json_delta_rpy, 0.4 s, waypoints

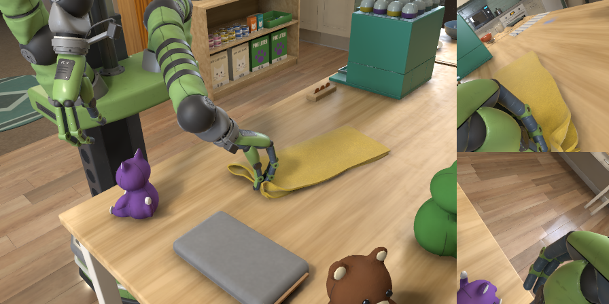R 544 -354 218, -12 23 -97, 43 -87 -26, 43, tips 15 12 146, 23 69 144, 7 70 144. L 730 -67 20, 7 12 -99, -23 -96 -13, 5, tips 16 -27 147, 23 -47 143, 6 -48 143. Camera 1297 -665 613, -64 56 -53, 69 72 -6

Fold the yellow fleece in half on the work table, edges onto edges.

{"right": {"position": {"x": 0.1, "y": 0.0, "z": -0.1}, "grip": 0.37, "thumb": {"thumb_x": 0.1, "thumb_y": -0.1, "thumb_z": 0.0}, "index": {"index_x": 0.2, "index_y": 0.6, "index_z": 0.8}, "middle": {"middle_x": 0.0, "middle_y": 0.3, "middle_z": -0.1}}, "left": {"position": {"x": -0.8, "y": -1.1, "z": 25.1}, "rotation": {"roll": -4.0, "pitch": 1.2, "yaw": 0.0}, "grip": 0.00, "thumb": {"thumb_x": 0.0, "thumb_y": -3.5, "thumb_z": 0.0}, "index": {"index_x": -0.8, "index_y": 3.1, "index_z": -0.9}, "middle": {"middle_x": 0.0, "middle_y": 1.9, "middle_z": -0.4}}}
